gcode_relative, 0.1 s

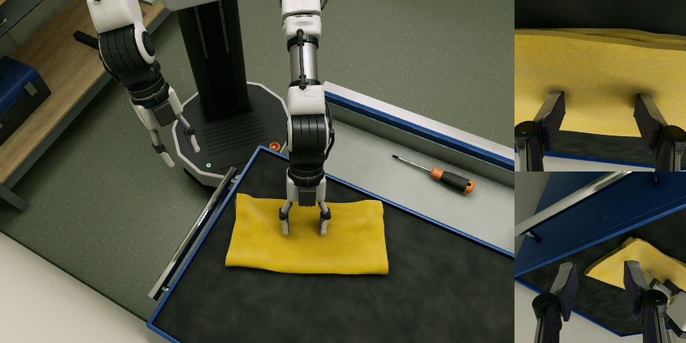R 645 -177 1113, 36 12 -92, -31 95 0, 42. L 820 21 980, 46 -14 -88, 29 96 0, 63. Camera 1087 -117 1766, -47 9 -88, 28 96 -5

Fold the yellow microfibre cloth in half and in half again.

T1 G91 G1 X0.0 Y0.1 Z0.0
T2 G91 G1 X0.3 Y-0.5 Z-0.3 A0.0 B0.0 C0.0 S59.4
